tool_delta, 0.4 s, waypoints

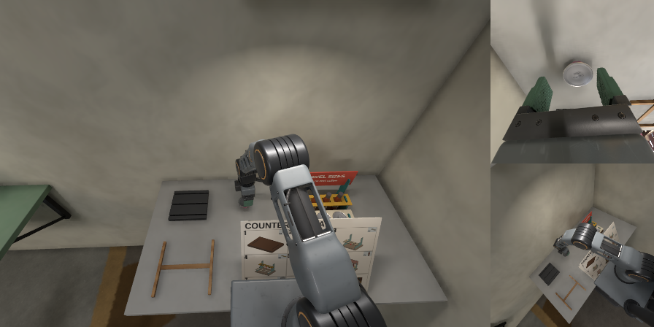R 6 774 529, 0 100 1, 16 1 -99, 76. Base. Camera 1620, 0 73 68, 100 0 0

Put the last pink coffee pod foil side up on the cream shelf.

R494511531500500501500 B500500500
